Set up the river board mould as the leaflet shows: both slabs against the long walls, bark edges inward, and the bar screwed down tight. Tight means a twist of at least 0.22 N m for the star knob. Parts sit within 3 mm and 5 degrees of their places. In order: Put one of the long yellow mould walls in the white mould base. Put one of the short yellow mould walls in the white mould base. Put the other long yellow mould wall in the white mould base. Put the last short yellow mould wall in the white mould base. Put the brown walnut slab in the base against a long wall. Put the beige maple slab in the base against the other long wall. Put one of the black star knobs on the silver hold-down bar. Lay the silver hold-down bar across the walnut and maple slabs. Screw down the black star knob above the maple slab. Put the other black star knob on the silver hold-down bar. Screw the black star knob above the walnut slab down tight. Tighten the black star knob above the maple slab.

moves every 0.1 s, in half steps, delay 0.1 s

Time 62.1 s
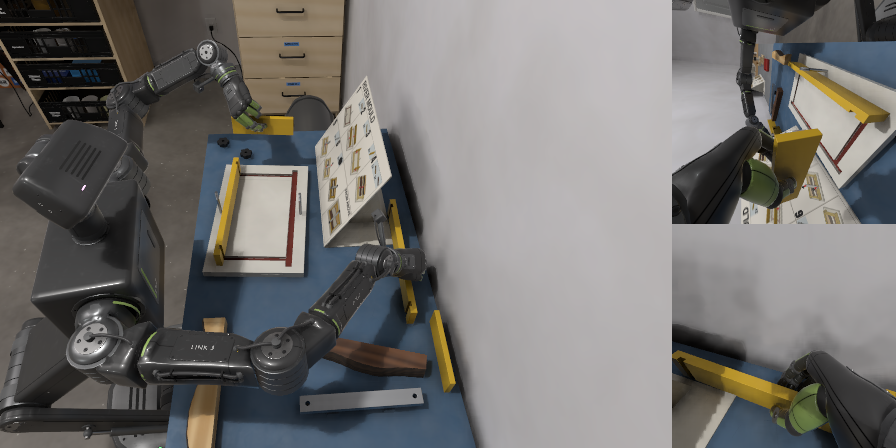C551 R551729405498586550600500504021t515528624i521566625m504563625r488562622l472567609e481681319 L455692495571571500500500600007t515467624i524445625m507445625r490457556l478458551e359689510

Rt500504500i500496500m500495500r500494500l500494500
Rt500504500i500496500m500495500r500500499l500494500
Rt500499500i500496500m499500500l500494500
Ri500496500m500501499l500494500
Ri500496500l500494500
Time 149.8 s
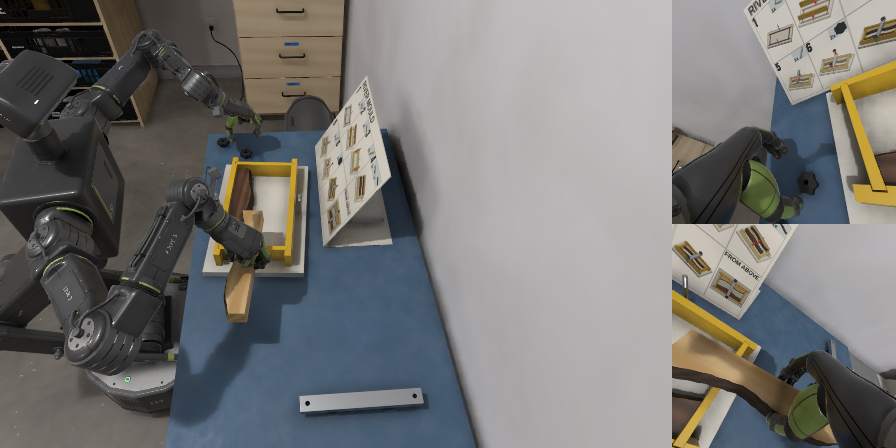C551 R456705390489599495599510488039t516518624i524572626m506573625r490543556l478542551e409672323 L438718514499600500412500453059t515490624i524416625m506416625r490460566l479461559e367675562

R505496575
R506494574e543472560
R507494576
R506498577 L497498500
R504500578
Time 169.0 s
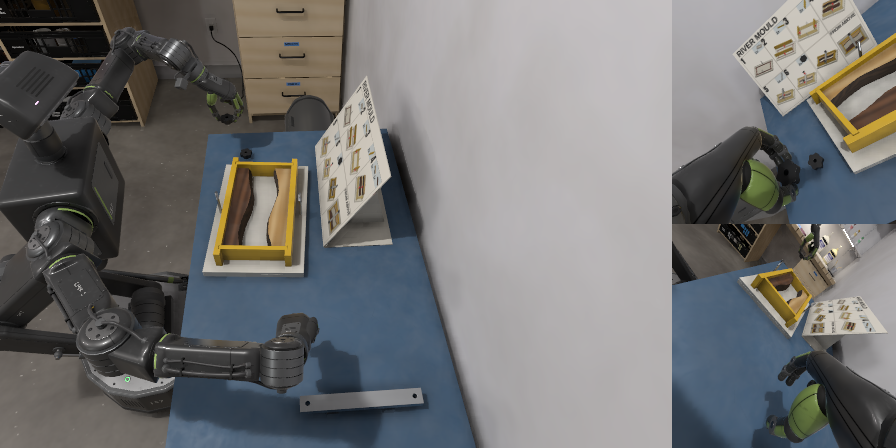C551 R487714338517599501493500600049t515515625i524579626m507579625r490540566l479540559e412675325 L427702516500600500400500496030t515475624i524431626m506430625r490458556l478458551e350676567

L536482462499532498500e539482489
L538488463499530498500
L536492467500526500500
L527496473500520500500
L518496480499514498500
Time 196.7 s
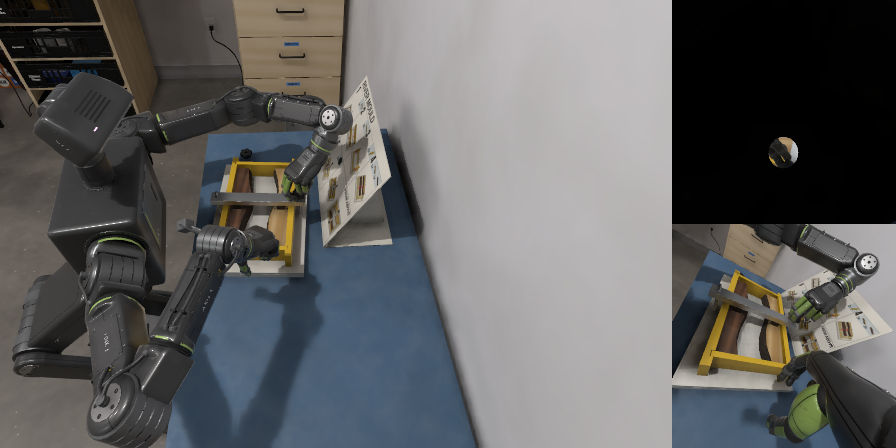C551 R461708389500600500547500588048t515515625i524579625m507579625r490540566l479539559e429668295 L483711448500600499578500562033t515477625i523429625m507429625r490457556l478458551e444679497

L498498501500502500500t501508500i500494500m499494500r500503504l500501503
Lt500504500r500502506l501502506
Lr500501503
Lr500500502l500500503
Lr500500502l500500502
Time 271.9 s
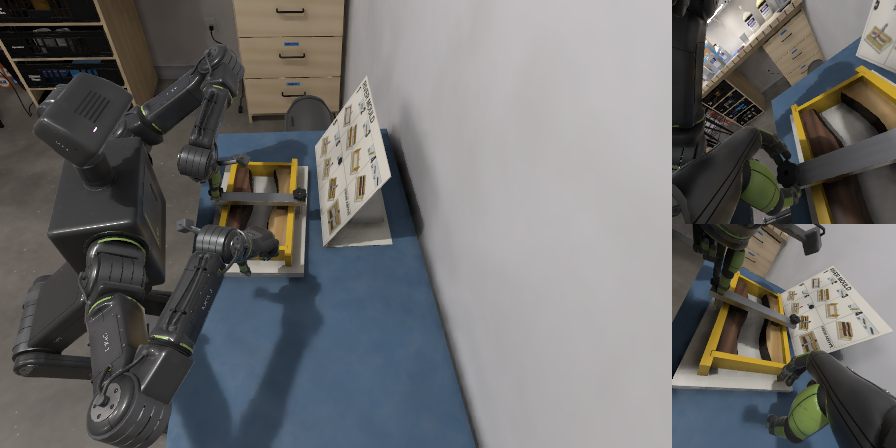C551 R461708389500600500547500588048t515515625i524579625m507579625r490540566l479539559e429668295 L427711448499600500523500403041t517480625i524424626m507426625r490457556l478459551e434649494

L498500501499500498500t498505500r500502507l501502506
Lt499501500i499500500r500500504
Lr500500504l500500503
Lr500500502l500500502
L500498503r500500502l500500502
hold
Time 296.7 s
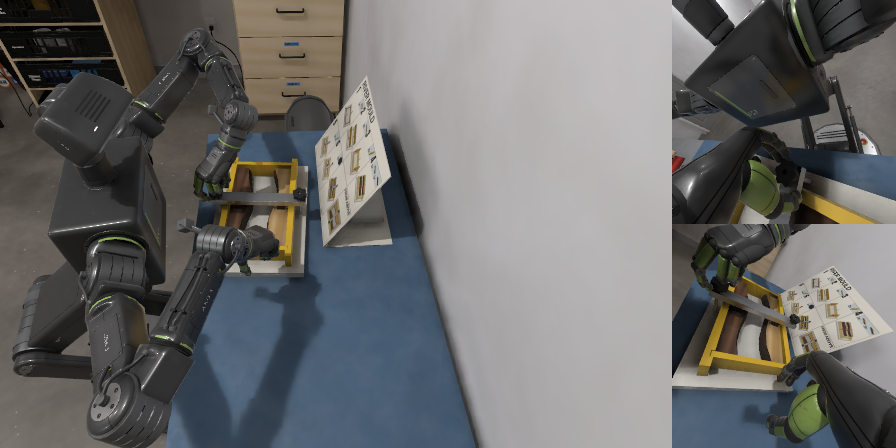C551 R461708389500600500547500588048t515515625i524579625m507579625r490540566l479539559e429668295 L427711448500600501557499582047t515484624i524423625m507422625r490460566l479461560e409656531

L497498500500400500500
L498496501499402498500e410474525
L498496501497420500500
L497498500497444500500
L499500498500470500500
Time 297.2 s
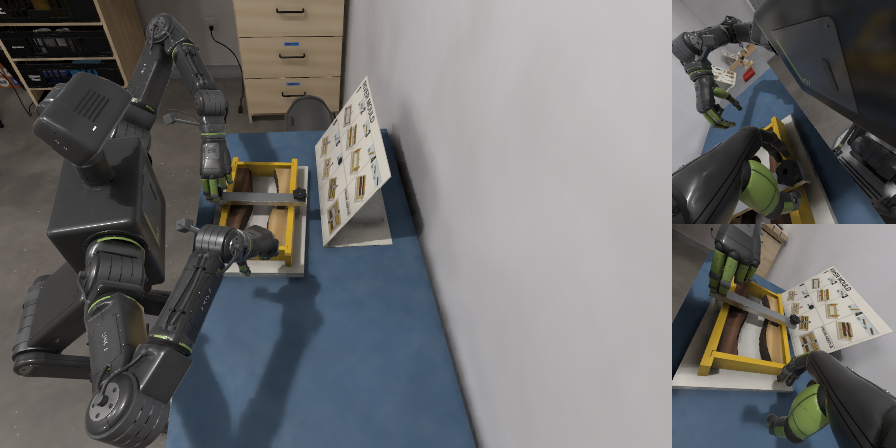C551 R460708389500600500547500588048t515515625i524579625m507579625r490540566l479539559e429668295 L427711448500600500486500599047t515484624i524423625m507422625r490460566l479461560e391651537

hold
L501498502
hold
Lt500495500i500504500m500505500
hold
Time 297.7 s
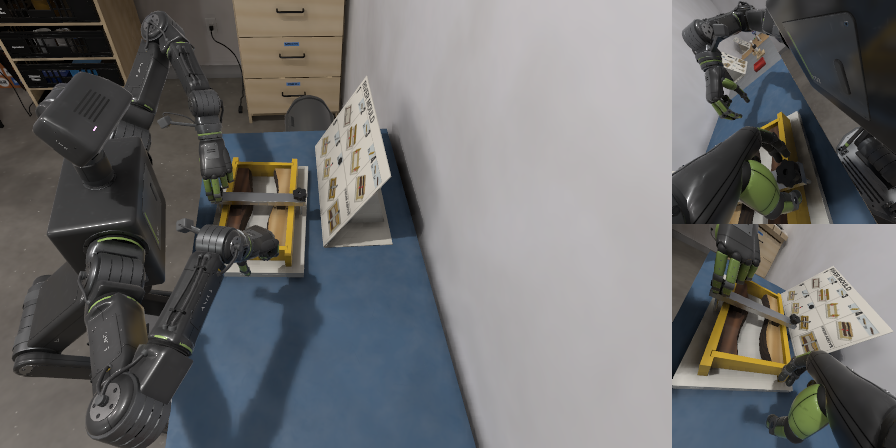C551 R461708389500600500547500588048t515515625i524579625m507579625r490540566l479539559e429668295 L427711448500600500477500597047t515484624i524423625m507422625r490460566l479461560e388650537

Lt500495500i500504500
Lt500496500i500504500m500505500
Lt500496500i500504500
Lt499496500i500504500m500505500
Lt499496500i500499500m500499500
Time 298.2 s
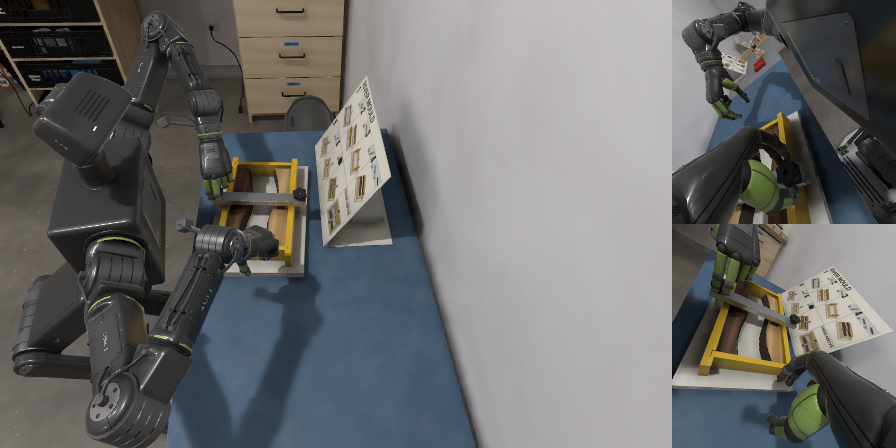C551 R461708389500600500547500588048t515515625i524579625m507579625r490540566l479539559e429668295 L427711448500600500478500597034t516477625i524429625m507429625r490460566l479461560e388650537

Lt500495500
Lt500496499i499502500m499503499
Lt501489497i499507499m499508498r500500498l500500498
Lt501483495i499511498m499512496r500500497
Lt501482495l501500497
Lt501481495i499510498m500512497r500500497
Lm500511497r500500497l501499497
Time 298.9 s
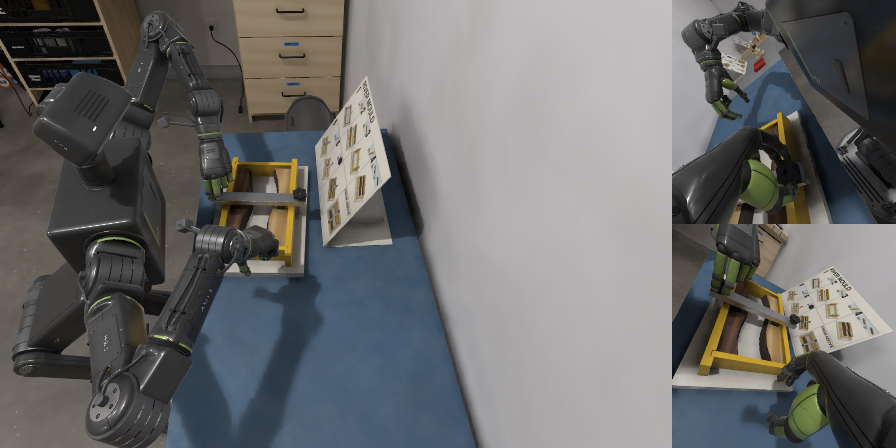C551 R461708389500600500547500588048t515515625i524579625m507579625r490540566l479539559e429668295 L427711448500600500478500597029t515474624i524430625m506430625r490460563l479461557e388650537

hold
Lr500500497l500500498
Ll500500498
L500500503500504500500r500499497l500500498
L501500502500526500500
L501500502500552500500l500499498
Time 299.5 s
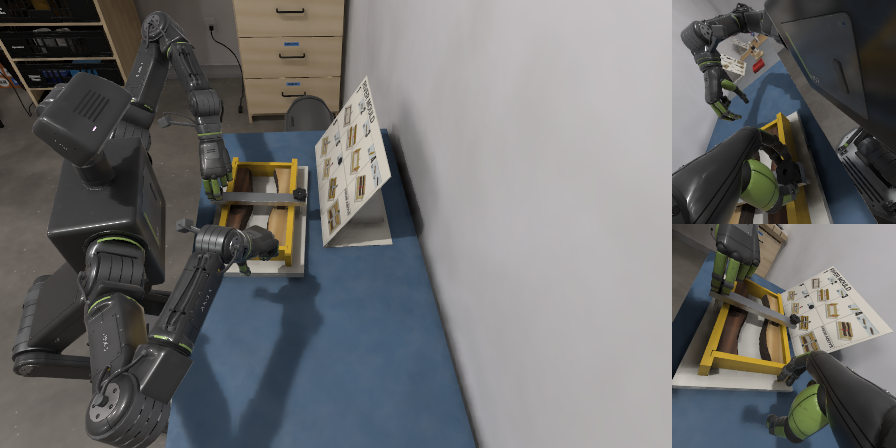C551 R460708389500600500547500588048t515515625i524579625m507579625r490540566l479539559e429668295 L427711448500600500486500599028t516474624i524431625m506430625r490459558l479461553e390651537

L501500502500576500500e567528491
L498500501500592500500r499499499
L498500501500600500500e589520463
L498502501501602502500l500499499
L498500501501602502500t500482494r500499499e589508442
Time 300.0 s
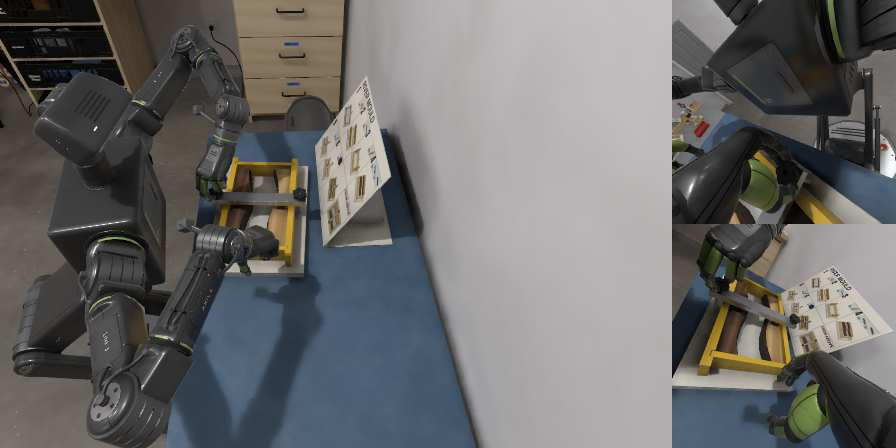C551 R461708389500600500547500588048t515515625i524579625m507579625r490540566l479539559e429668295 L427711448500600500565500576028t516474624i524431625m506431625r490458557l479459551e412658530

L498500501500602500500
L497500500500602500500e572502432
L497500500500602500500
L496500501502602499500e555500429
L497500502502600499500
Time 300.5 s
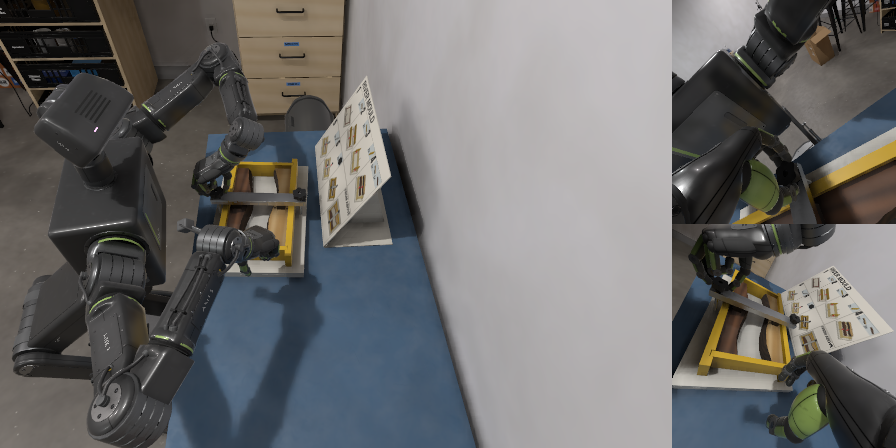C551 R461708389500600500547500588048t515515625i524579625m507579625r490540566l479539559e429669295 L427711448499600499600501498028t516475624i524432625m506432625r490458556l478459551e428659516

L496500501502600499500e539498435
L496500501500602497500e519468437
L496500501500602497500e501446443
L494500502502598499500t499479494i499506498m500508497r500499500e490444451
L495500503502580499500e491462467
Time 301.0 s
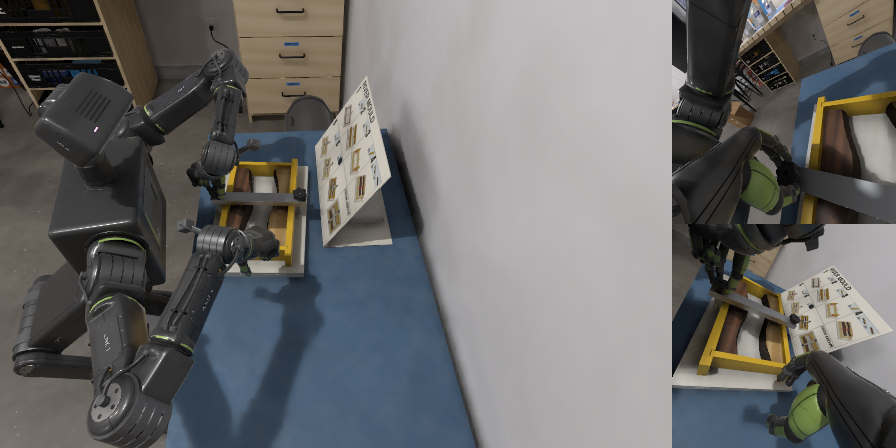C551 R461708389500600500547500588048t515515625i524579625m507579625r490540566l479539559e429668295 L428711448500600500556500417028t517475624i524432625m506432625r490458556l478459551e435654499

L495500503500558500500t497480494
L495500503500530500500
L495500503499510498500
hold
hold
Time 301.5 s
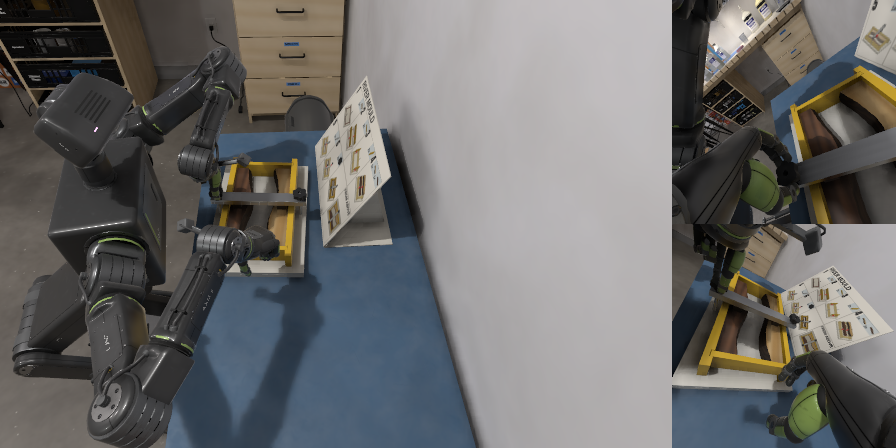C551 R461708389500600500547500588048t515515625i524579625m507579625r490540566l479539559e429668295 L428711448500600500522500402028t516475624i524432625m506432625r490457556l478459551e435650494

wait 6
Lt497482496i499506499
Lt498492498i499503499m500503499
Lt500501500i500499500m500499500
Lt500502500i500497500m500497500
L495500503t500504500i500495500m500495500
Lt499507500i500491500m500492500r500501502l500501502
Lt498507500r500500504l500502505
Li500496500r500501504
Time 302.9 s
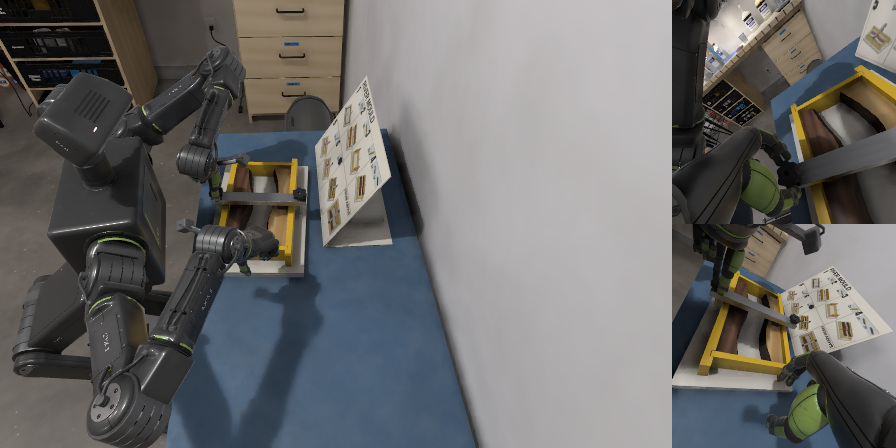C551 R461708389500600500547500588048t515515625i524579625m507579625r490540566l479539559e429668295 L427711448500600500522500402042t516482624i524425625m506425625r490458557l478459552e435650494

Lt499501500r500503504
Lr500503504l501500502
Lr500501504
Lr500499503l501500502
Lr500500502l500500502
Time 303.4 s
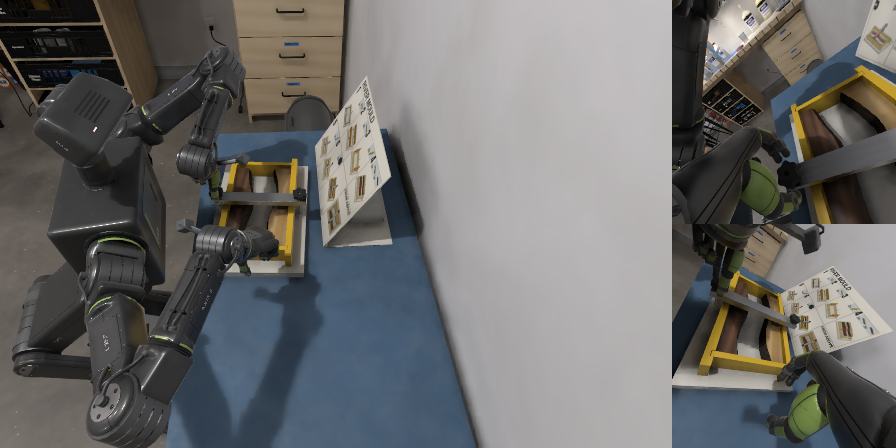C551 R461708389500600500547500588048t515515625i524579625m507579625r490540566l479539559e429668295 L427711448500600500522500403047t515484624i524422625m506423625r490460563l479461556e435650494

Lr500500502
L498498501500480500500l500500502
L498498501500454500500e492492506
L500500503500428500500
L500500503500408500500e485492528
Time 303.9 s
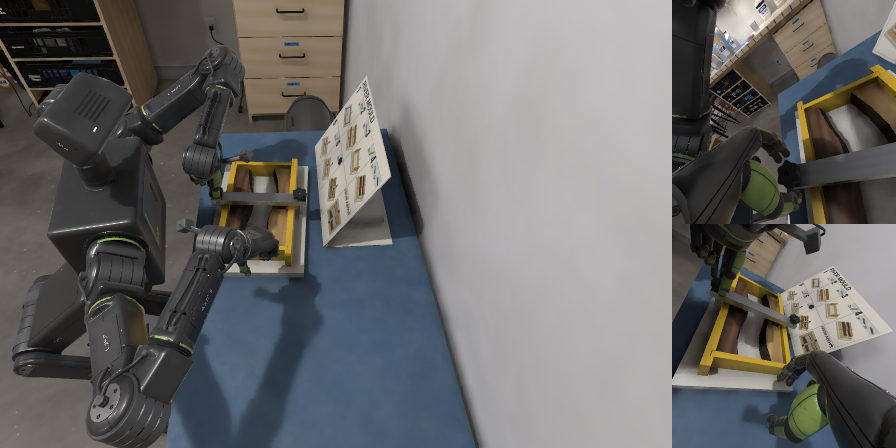C551 R461708389500600500547500588048t515515625i524579625m507579625r490540566l479539559e429668295 L427711448500600500545500411047t515484624i524422625m506423625r490460566l479461559e433649496

L500498503500400500500
L498498501500398500500e472494547
L497500502498396501500
L497498502500396500500e457498563
L500498503500396500500e458520575
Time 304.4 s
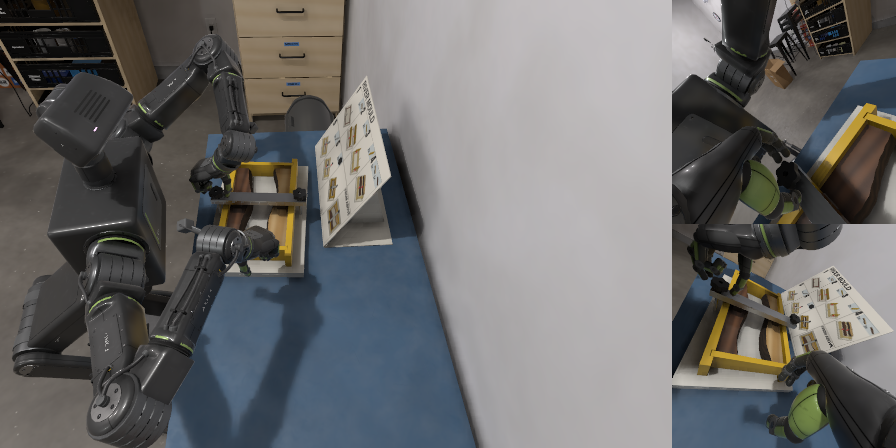C551 R461708389500600500547500588048t515515625i524579625m507579625r490540566l479539559e429668295 L427711448500600500597500477047t515484624i524422625m506423625r490460566l479461560e428649507

L500498503499396498500e458546586
L498500504497398500500e450550588
L498498501498398501500
L497498500500412500500
L496498501500434500500e441494535
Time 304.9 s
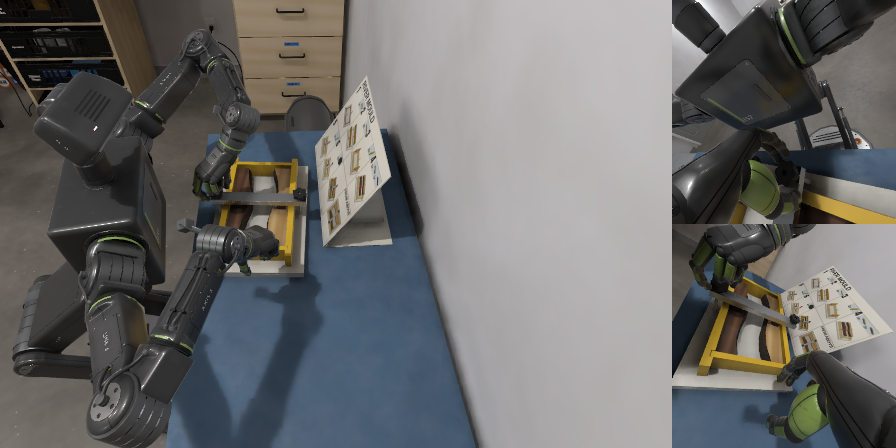C551 R461708389500600500547500588048t515515625i524579625m507579625r490540566l479539559e429668295 L427711448500600500572500569047t515484624i524422625m506423625r490460566l479461560e414656528

L498498501500462500500
L500498500500486500500
hold
hold
Lt500498500i500502500m500502500
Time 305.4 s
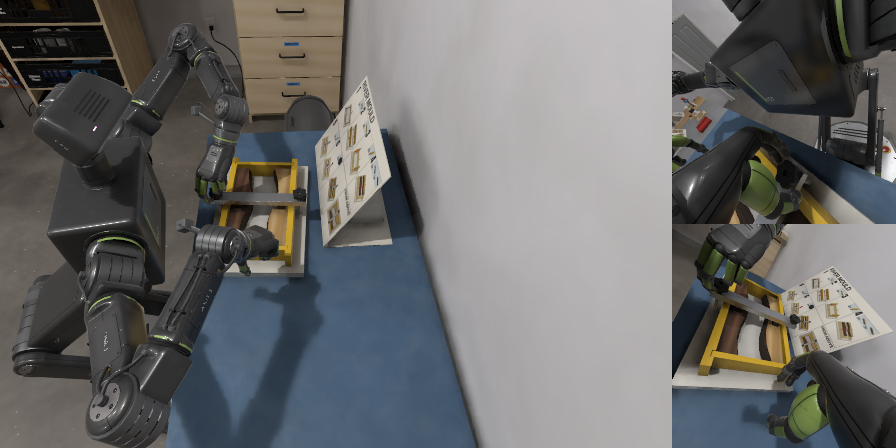C551 R461708389500600500547500588048t515515625i524579625m507579625r490540566l479539559e429668295 L427711448500600500546500589047t515484624i524422625m506423625r490460566l479461560e406655533

Lt500495500i500504500m500505500
hold
Lt500495500i500504500m501504500
Lt500496500i500504500m501504500
Lt500496500m500504500
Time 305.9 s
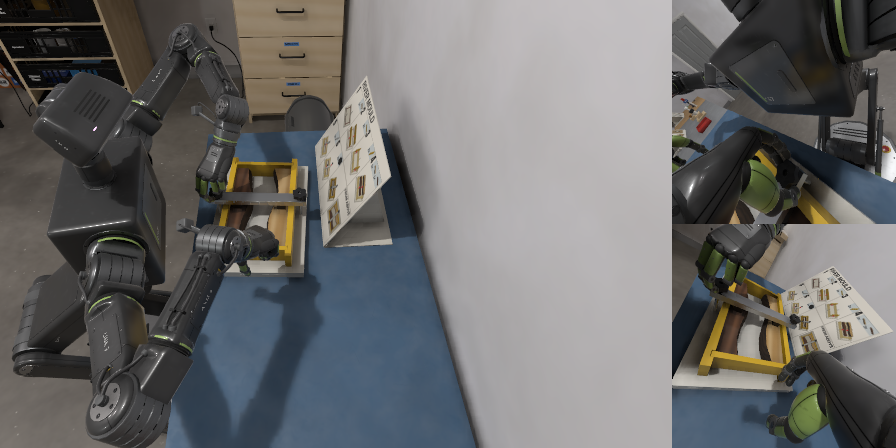C551 R461708389500600500547500588048t515515625i524579625m507579625r490540566l479539559e429668295 L427711448500600500546500589035t516478624i524428625m507428625r490460566l479461560e406655533

Lt499496500i500503501m499500500
Lt499496500i500499501m500499500
Lt500498499i499500500m500502499
Lt501491498i499504499m500506499r500500498l500500499
Lt502484496i499508498m500510497r500500497l501500497
Lt502481495i499509498m500511497
Lt502481495i499509498m500511497r500500497
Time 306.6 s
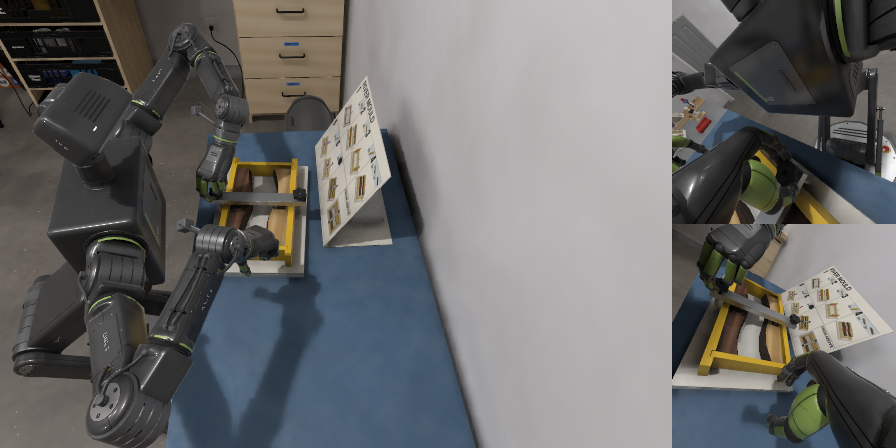C551 R461708389500600500547500588048t515515625i524579625m507579625r490540566l479539559e429668295 L427711448500600500546500589030t515475624i524430625m506430625r490460564l479461558e406655533

Li499509498r500500497l500500498
Ll500500498
Lr500500497l500500498
Lr500500497l500499498
hold
Lr500499497l500499498
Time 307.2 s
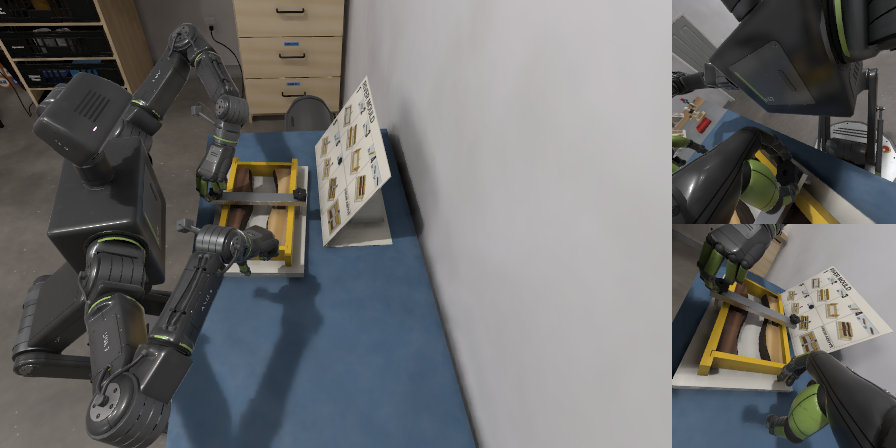C551 R461708389500600500547500588048t515515625i524579625m507579625r490540566l479539559e429668295 L427711448500600500546500589029t515475624i524430625m507430625r490460560l479460554e406655533

L500498503500512500500
L500498503500536500500
L498498501500564500500m499511496r499499499l500499499e553504467
L498500501500586500500
L498500501500600500500e576504438
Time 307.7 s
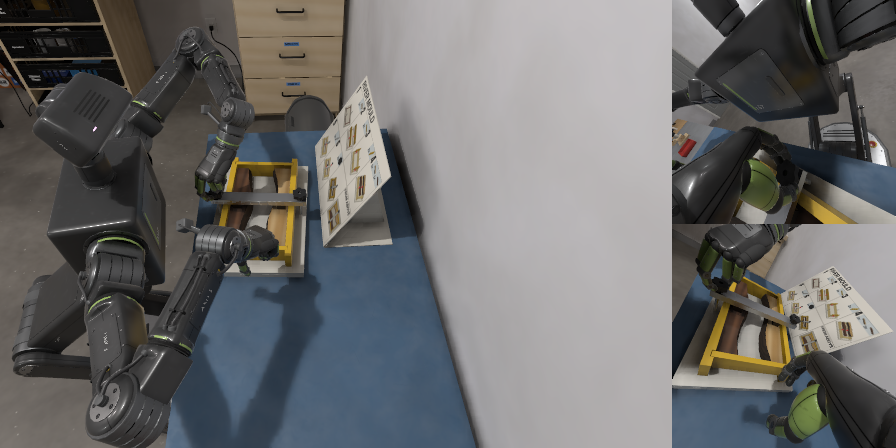C551 R461708389500600500547500588048t515515625i524579625m507579625r490540566l479539559e429668295 L427711448500600500574500567029t516475624i523430625m506430625r490459557l478459552e417657526

L498500501500604500500r500498499l500499499
L498500501500604500500e565502429
L497500502500604500500
L497498502502604499500t499481494m500509497e546500430
L497498502502604499500e533490432
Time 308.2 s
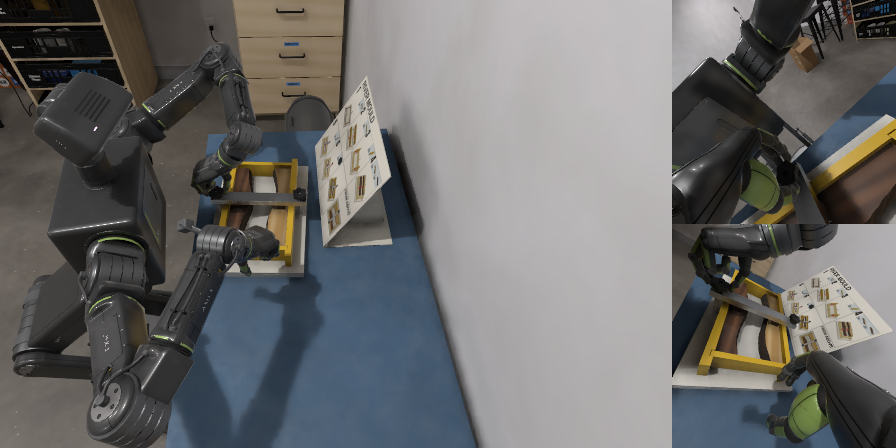C551 R461708389500600500547500588048t515515625i524579625m507579625r490540566l479539559e429668295 L427711448500600499599500484029t517475624i523430625m506431625r490457556l478458551e431658511

L496498501502604499500e511458436
L496498501500604500500e501454443
L496498501500594500500e500468458
L494498502500574500500e493470473
L495498503500548500500
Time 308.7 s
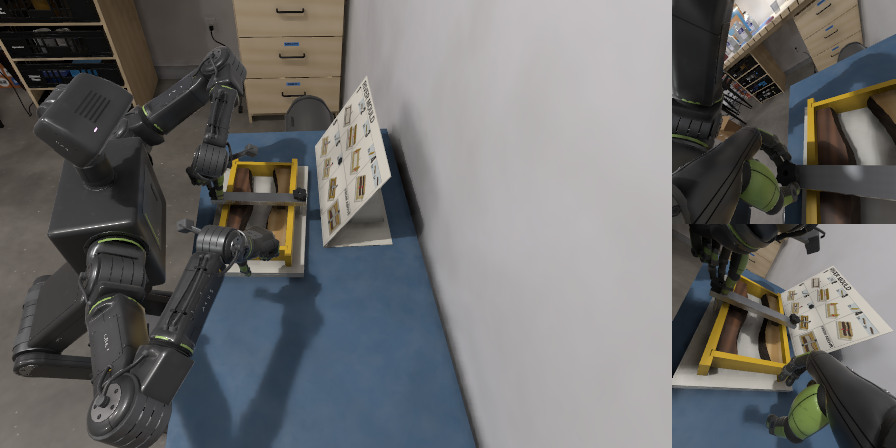C551 R461708389500600500547500588048t515515625i524579625m507579625r490540566l479539559e429668295 L428711448500600500543500410029t517475624i524430625m506431625r490457556l478458551e435651496

L495498503500520500500
Lt497480494i500508498
hold
hold
Lt498489497i499504499m500505498
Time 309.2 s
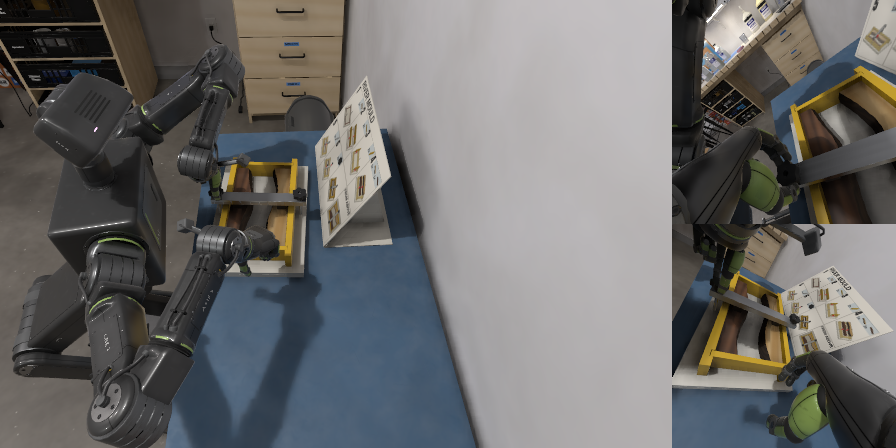C551 R461708389500600500547500588048t515515625i524579625m507579625r490540566l479539559e429668295 L428711448500600500522500403029t517475624i524431625m506431625r490457556l478458551e434649494

Lt500499500i499500500m500501500
Lt501502500i499498500m500498500
Lt500503500i500496500m500496500
Lt499507500i500492500m500491500r500501502l500501501
Lt498507500i500494500r500502504l500501502
Lt498505500m500495500r500503505l501502505
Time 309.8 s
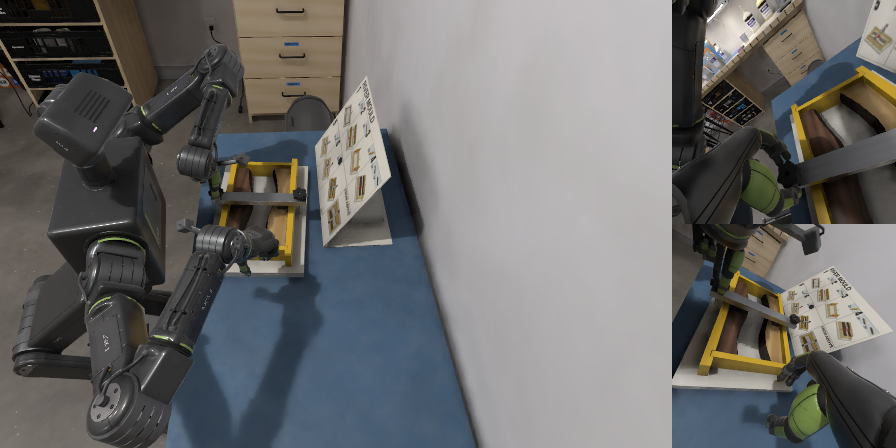C551 R461708389500600500547500588048t515515625i524579625m507579625r490540566l479539559e429668295 L427711448500600500523500403042t517482624i524425625m506425625r490457557l478458551e434649494

Lr500501506l501501503
Lt499500500l501502505
Lr500500504l500501504
Lr500500502l500501504
Lr500500502
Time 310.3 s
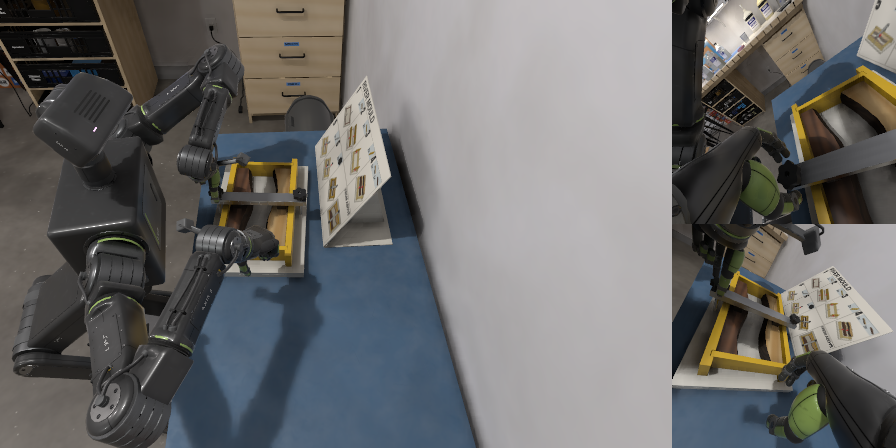C551 R461708389500600500547500588048t515515625i524579625m507579625r490540566l479539559e429668295 L427711448500600500523500403047t515485624i524423625m506422625r490459564l478461558e434649494

hold
L498498501500490500500
L498498501500464500500e493492505
L500500503499436498500r500501501
L500500503500414500500e485494523
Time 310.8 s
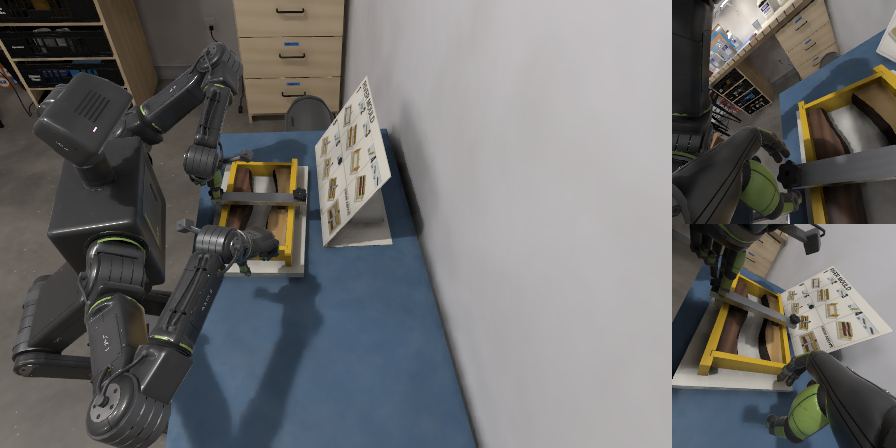C551 R461708389500600500547500588048t515515625i524579625m507579625r490540566l479539559e429668295 L427711448500600500548500412047t515485624i524423625m506422625r490459566l478461559e433648496

L498500501500404500500
L498498501500398500500e477496543
L500500503498398501500e468494552
L500500503499398498500
L498498501499398498500e468526575
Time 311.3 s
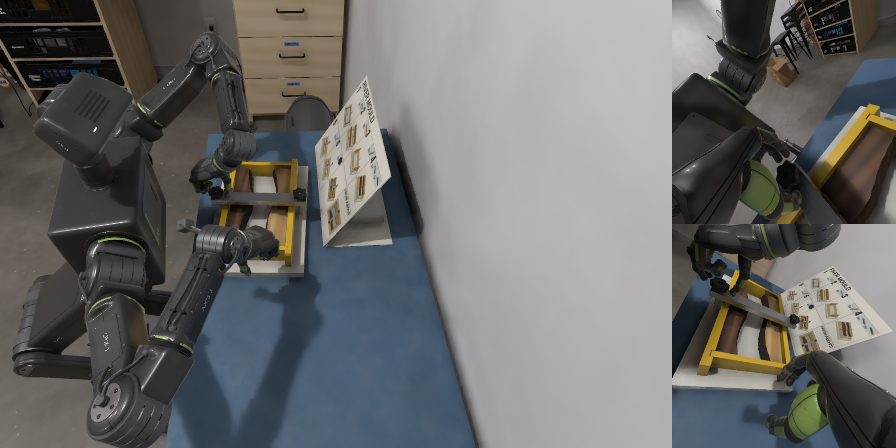C551 R461708389500600500547500588048t515515625i524579625m507579625r490540566l479539559e429668295 L427712448500600500598500480047t515485624i524423625m506422625r490460566l478461559e428647505

L497498502500398500500e466550586
L497500502498398501500e456550586
L497498502498398501500e441538579
L498496501500398500500
L498498501500398500500
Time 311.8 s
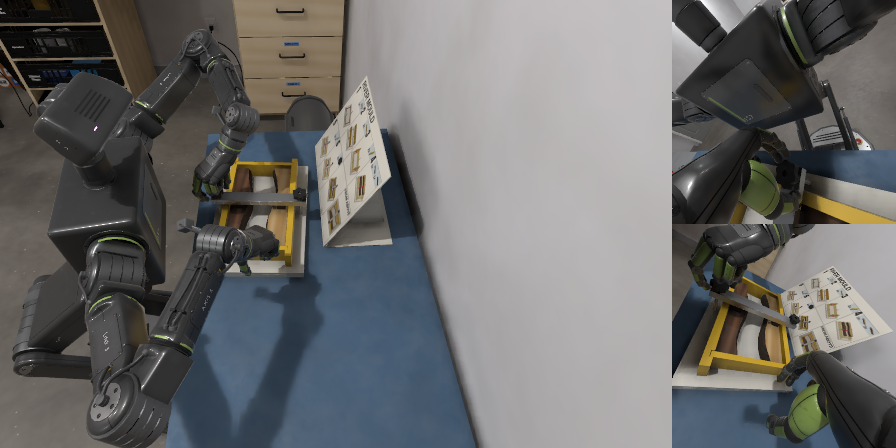C551 R461708389500600500547500588048t515515625i524579625m507579625r490540566l479539559e429668295 L427711448500600500571500570047t515485624i524423625m506422625r490460566l478461559e416656526

L498498501499398498500
L497498502499398498500e407480535
L498498501500408500500
L500498500500428500500
L500500500498454501500e456476497
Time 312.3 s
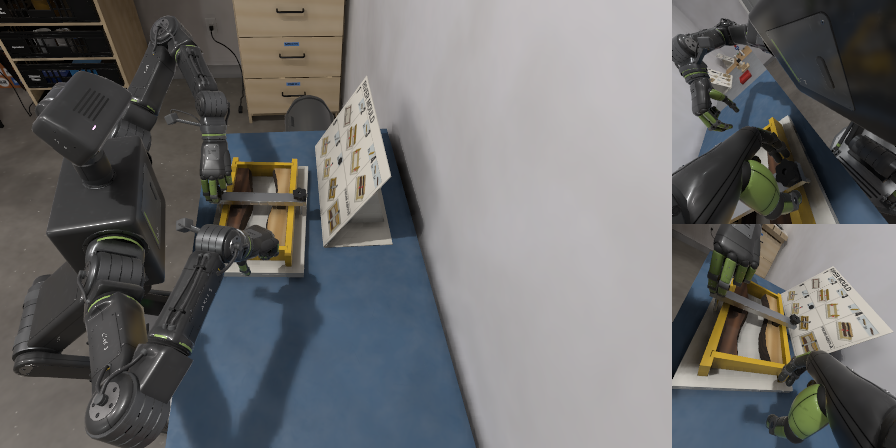C551 R460708389500600500547500588048t515515625i524579625m507579625r490540566l479539559e429668295 L427711448500600500482500598047t515485624i524423625m506422625r490460566l478461559e390652537

L500498500498478501500
L498498501500494500500
hold
L501500502
hold
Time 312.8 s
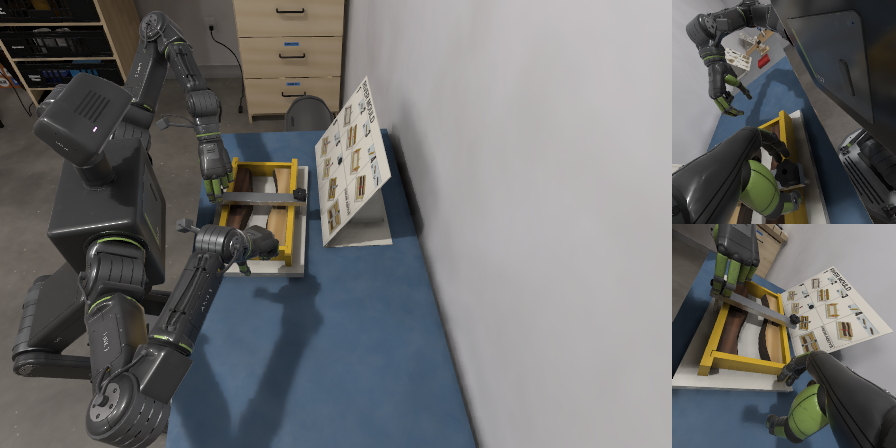C551 R461708389500600500547500588048t515515625i524579625m507579625r490540566l479539559e429669295 L427711448500600499473500596047t515485624i524423625m506422625r490460566l478461559e387650537

Lt500495500i500504500m500504500
Lm500505500
Lt500495500i500504500
Lt500496500i500504500m500505500
Lt500496500i500504500m500505500
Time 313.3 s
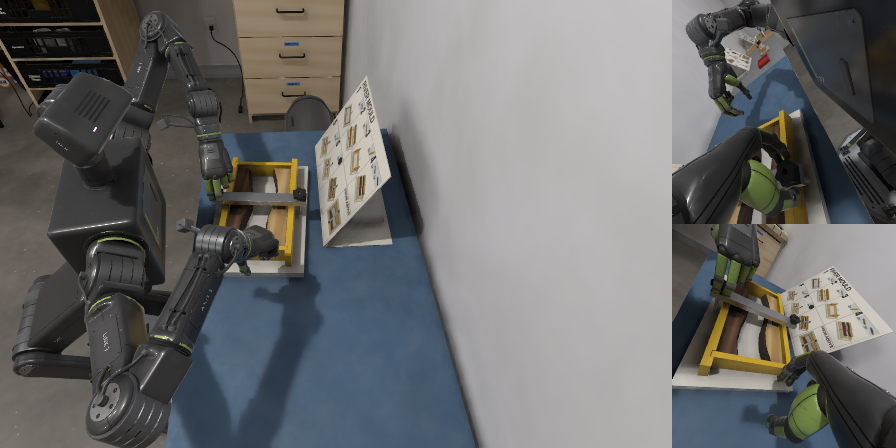C551 R461708389500600500547500588048t515515625i524579625m507579625r490540566l479539559e429669295 L427711448500600500473500596038t515480624i524427625m506427625r490460566l478461559e387650537

Lt500496500i500499500m500499500
Lt500496500m500499500
Lt500496500
Lt500496500
Lt500499500
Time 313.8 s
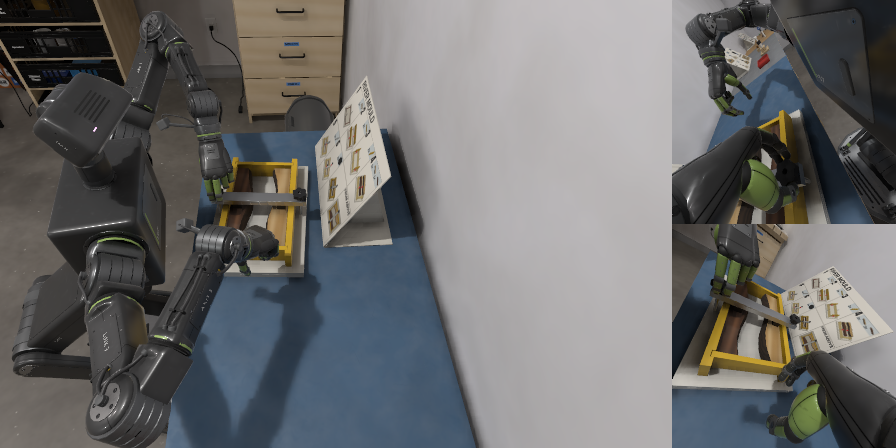C551 R461708389500600500547500588048t515515625i524579625m507579625r490540566l479539559e429669295 L427711448500600500473500596033t515474625i524426625m506427625r490460566l478461559e387650537

Lt500493499i500503500m500505499r500500499
Lt501485496i499508499m500509498r500500497l501500497
Lt502478493i499511498m500512496
Lr500500497
Lt502478493i499511498m499512496r500500497l501500497
Lr500500497
Lr500500497
Lr500500497l500500498
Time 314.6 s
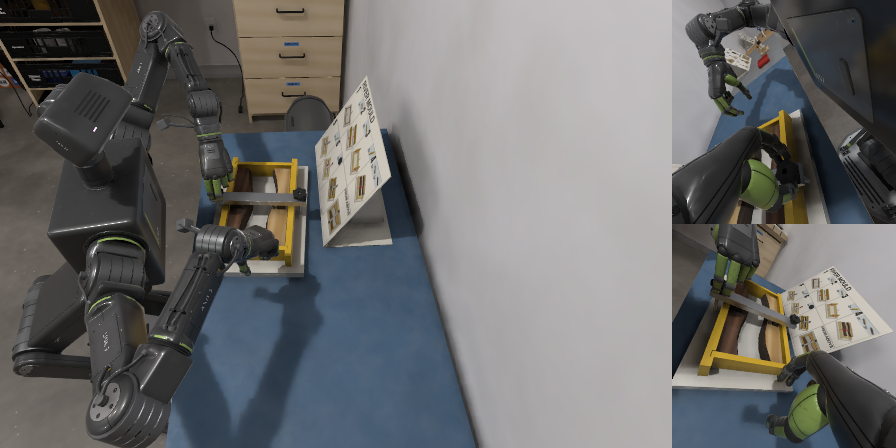C551 R461708389500600500547500588048t515515625i524579625m507579625r490540566l479539559e429669295 L427711448500600500473500596029t515473624i524428625m506428625r490460561l480461555e387650537

hold
hold
L500498500500504500500r500499498l500499498
L500498500502526499500
L498498501502552499500
L500500500500574500500r499499499l500499499e565530495
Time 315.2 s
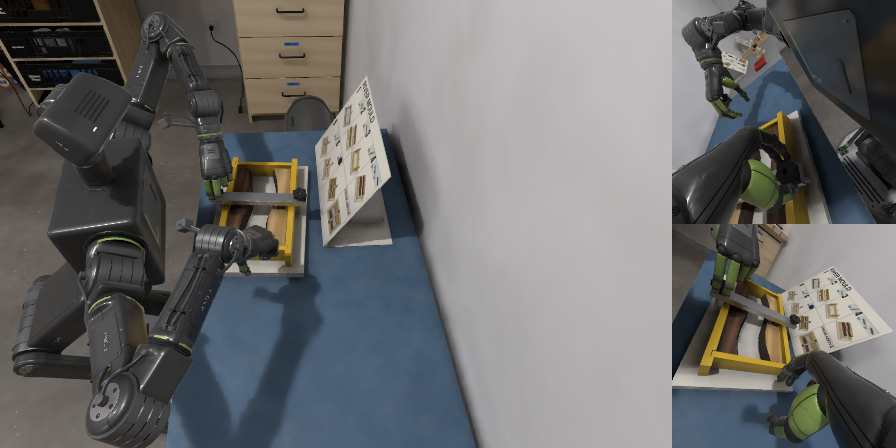C551 R460708389500600500547500588048t515515625i524579625m507579625r490540566l479539559e429669295 L427711448500600500481500598029t516473624i523428625m506429625r490460558l479460552e389651537

L500500500500592500500
L498498501500600500500e590520468
L498500501500600500500t501478493r500498499l500499500
L497500500500600500500e586510446
L497500500500598500500
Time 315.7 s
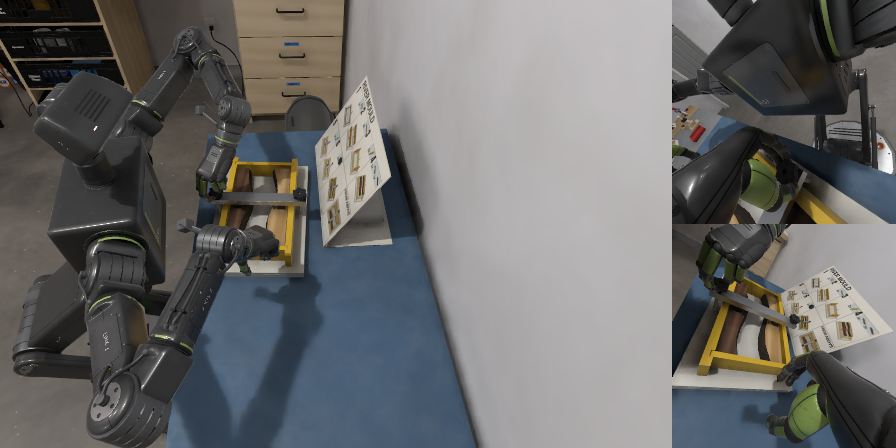C551 R461708389500600500547500588048t515515625i524579625m507579625r490540566l479539559e429668295 L427712448500600500568500573029t516473624i523428625m506429625r490458556l478459551e415659528

L496500501500580500500e560502447
L496500501501556502500
L496500501502530499500
hold
hold
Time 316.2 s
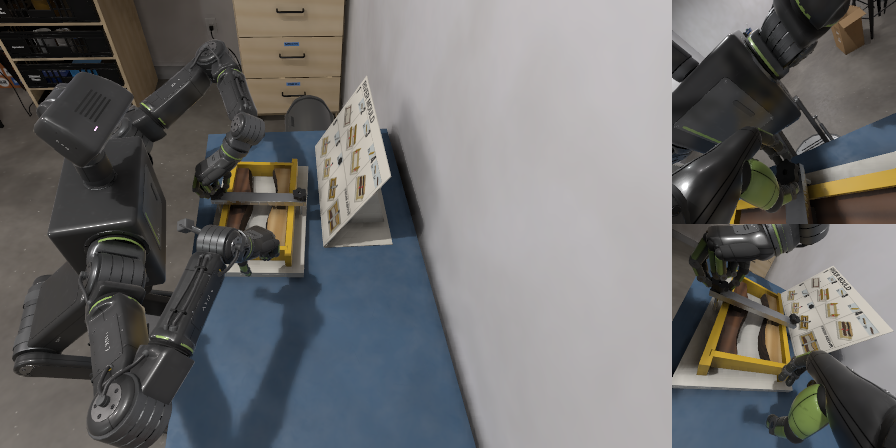C551 R461708389500600500547500588048t515515625i524579625m507579625r490540566l479539559e429668295 L428712448500600500596500527029t516474624i523429625m506430625r490457556l478458551e425659520

L495498503500526500500
L495498503500554500500t500477492m500509497e529498462
L494500502502576499500
L494500502502594499500e542498435
L494500502502602499500
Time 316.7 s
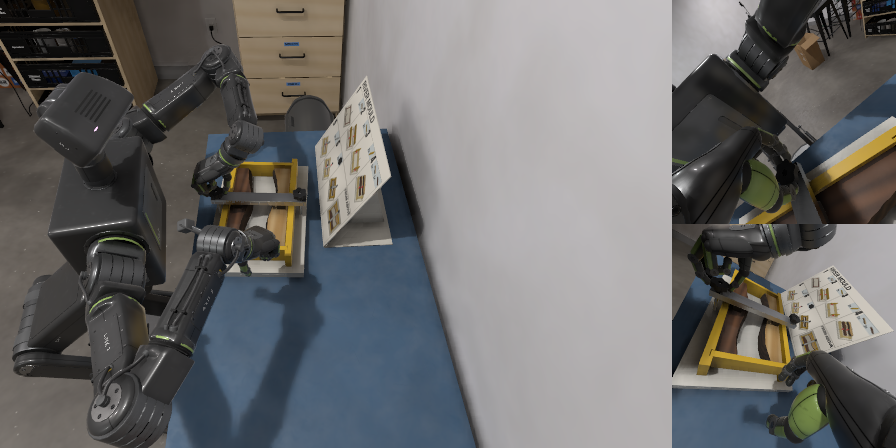C551 R461708389500600500547500588048t515515625i524579625m507579625r490540566l479539559e429668295 L428712448500600499600500491029t515474624i523430625m506430625r490457556l478458551e431660512

L494498502500602497500e521472436
L495498503500602497500e501444443
L493500505502600499500e490440451
L495500506502582499500e491462467
L496498505502558499500
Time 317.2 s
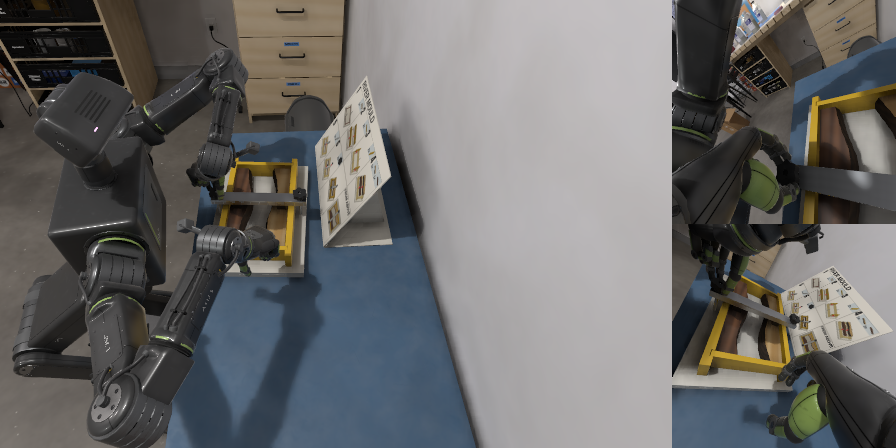C551 R461708389500600500547500588048t515515625i524579625m507579625r490540566l479539559e429668295 L427712448500600499549500413029t516475624i523430625m506431625r490457556l478458551e435652497

L496498505502530499500
L496500505500510497500
hold
Lt498476493i499508498m500507498
Lt498482495i499506498m500506498
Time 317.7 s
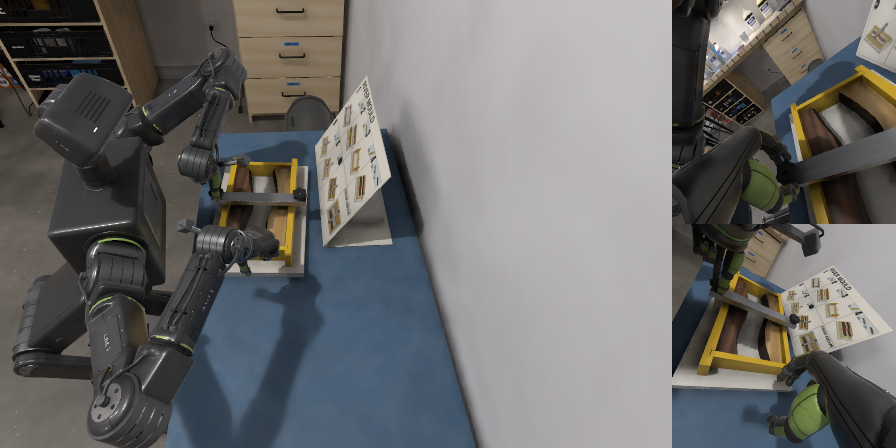C551 R461708389500600500547500588048t515515625i524579625m507579625r490540566l479539559e429668295 L427712448500600500523500403029t517474624i523430625m506431625r490457556l478458551e435651494

Lt499494499i500502500m500502500
Lt500501500i500499500m500499500
Lt500503500i500497500m500497500
L496500505t500504500i500495500m500495500
Lt499508499i500493500m500493500r500500503l501502502
Lt498508499i500495500r500501504l501503503
